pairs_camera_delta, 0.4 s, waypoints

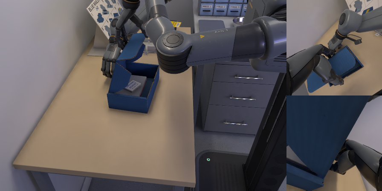R -132 -99 1155, -3 87 49, -33 46 -83, 21, tips 17 28 123, 25 66 125, 6 66 124, -14 66 121. L -30 -228 1007, 47 75 47, 86 -25 -45, 87, tips 17 2 124, 29 -102 125, 6 -102 124, -17 -101 121. Base. Camera 699, -3 -78 -63

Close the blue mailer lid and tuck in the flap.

R: position x=+0 y=+0 z=+0 grip=-1 thumb thumb_x=+0 thumb_y=+0 thumb_z=+0 index index_x=+0 index_y=+0 index_z=+0 middle middle_x=+0 middle_y=+0 middle_z=+0 ring ring_x=+0 ring_y=+0 ring_z=+0 | L: position x=+13 y=+21 z=+12 rotation rx=+0.2 ry=+2.5 rz=+2.6 grip=-16 thumb thumb_x=+0 thumb_y=-14 thumb_z=+0 index index_x=+0 index_y=+4 index_z=+1 middle middle_x=+0 middle_y=+5 middle_z=+0 ring ring_x=+1 ring_y=+7 ring_z=-1 | base forward=+0 left=+0 turn_left=+0.0
